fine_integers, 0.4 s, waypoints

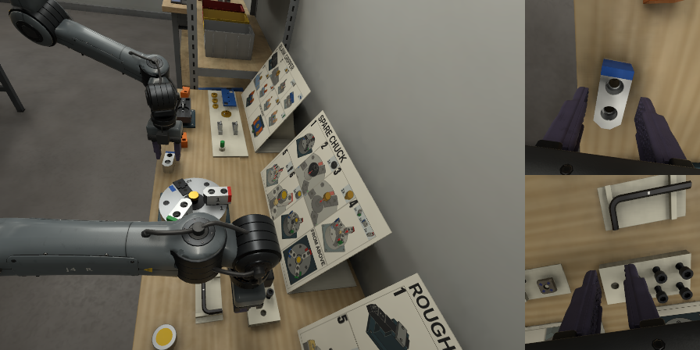R 470 -238 112, 0 0 -100, -5 100 0, 27. L 277 247 53, 0 -1 -100, 100 -8 0, 50. Base. Camera 404 -433 663, 20 68 -70, 98 -13 15
46966,-23804,11193,738,-31396,-9,2650,27731,24684,5278,23056,21282,-92,4991,0,0,0

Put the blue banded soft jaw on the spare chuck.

46937,-23811,11198,738,-31395,-10,2650,27675,24609,2803,23047,21306,39,991,5,15,3
